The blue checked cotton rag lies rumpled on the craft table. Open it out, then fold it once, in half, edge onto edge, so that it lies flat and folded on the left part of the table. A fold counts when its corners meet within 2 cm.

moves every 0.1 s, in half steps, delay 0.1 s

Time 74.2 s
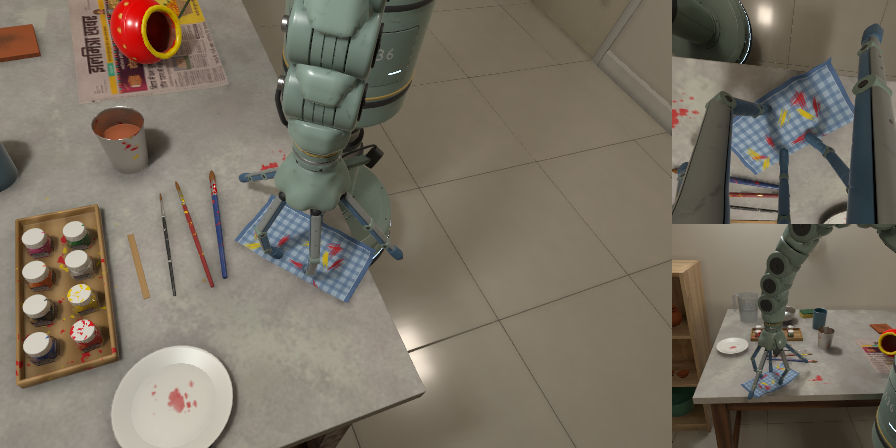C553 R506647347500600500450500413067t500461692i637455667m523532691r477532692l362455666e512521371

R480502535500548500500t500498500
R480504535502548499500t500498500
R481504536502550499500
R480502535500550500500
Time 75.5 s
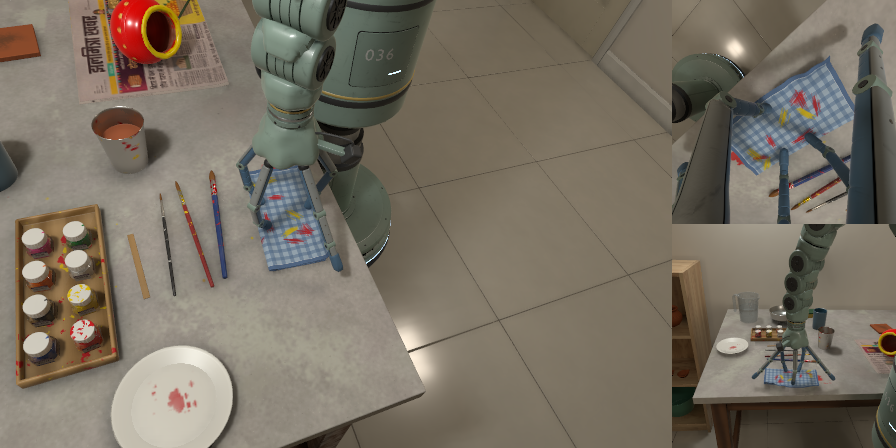C553 R498647363500600500405500470067t500460692i637455667m523532691r477532691l362455666e505518378

R503468484r500500501
R507462461
R510470433r501499500
R514486414502500499500
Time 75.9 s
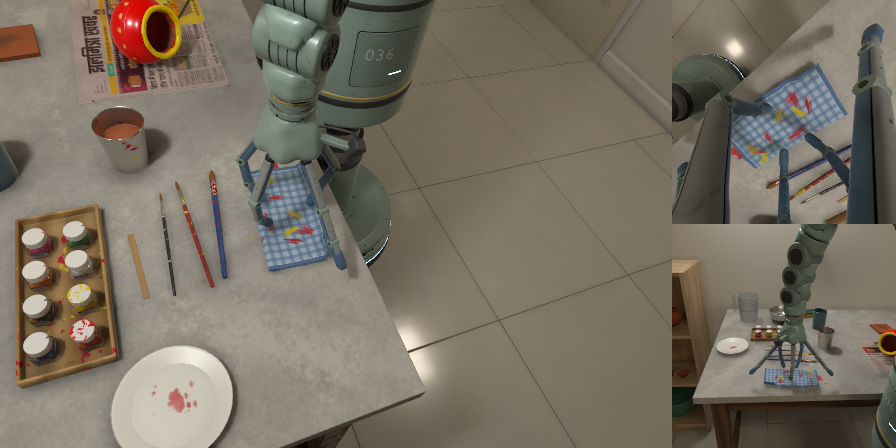C553 R499641359500600499405500469067t500461692i637455667m523532691r476533692l362455666e507514378

R519502410
R523514428
R523524458
R523532488
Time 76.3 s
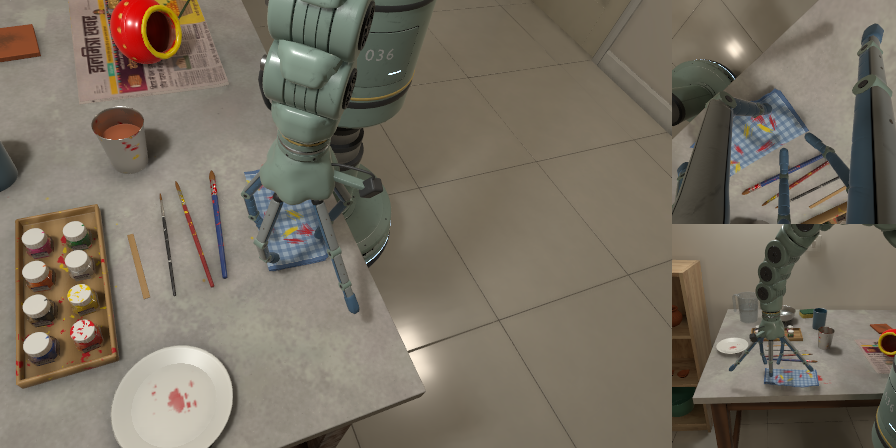C553 R503640342500600501405500469067t500461692i637455667m523532691r477532692l362455666e512519370

R522530501
R522524507
R515514505
hold
